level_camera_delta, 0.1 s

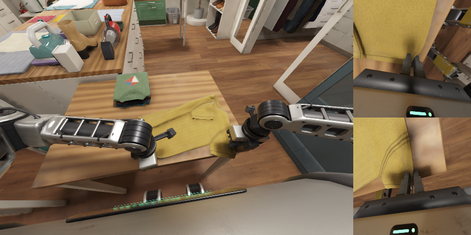R 225 450 179, -9 100 0, 100 9 1, 10. L -93 452 135, -1 100 7, 27 7 -96, 9. Base. Head -8 55. Camera 1266, 0 82 57, 100 0 0

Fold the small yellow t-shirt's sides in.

R499500500 L500501503500500500501 B500500500
